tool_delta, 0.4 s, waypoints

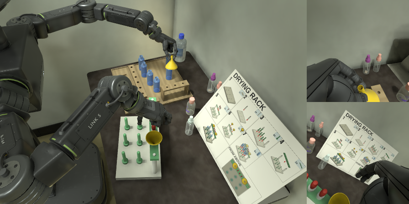R -7 612 462, 0 100 4, 100 0 7, 72, tips 12 -3 105, 20 82 105, 5 82 106, -8 34 56, -18 33 50. L 76 688 887, 17 76 -63, -92 -12 -38, 6, tips 13 -30 105, 20 -48 106, 5 -48 106, -8 -35 50, -18 -34 45. Base. Camera 875, -1 75 67, 100 1 0

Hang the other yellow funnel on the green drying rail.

R616502493503549498500t500500500i500500500m500500500r500500500l500500500 L488551481486557488494t501492498i499504499m500503499r500500501l500500501 B500500500
